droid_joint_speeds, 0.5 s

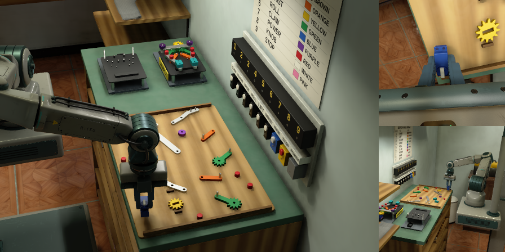R joints -76 -67 -106 104 -70 70 -87, 338 -426 59, 0 0 -100, 98 -17 0, 19. Torso joints 480. Base. Camera 127 -1375 1038, 26 76 -60, 95 -30 3

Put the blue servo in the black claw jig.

[-0.05, 0.25, 0.22, 0.57, 0.12, -0.09, 0.54, 0.92, 0.001, 0.000, 0.000, 0.000]
